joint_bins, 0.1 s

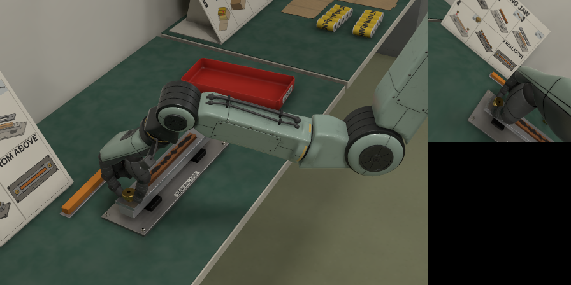R joints -44 17 92 -14 -75 23, 540 404 921, 0 0 -100, 93 36 0, 10, tips 20 36 148, 21 77 149, 8 54 76, -13 51 68. Torso joints 740. Camera -263 871 1737, 60 -52 -61, -68 -74 -4

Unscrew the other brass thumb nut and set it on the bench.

131 128 129 137 130 113 0 128 128 128 128 128 128 128 128 128 128 128 128 128
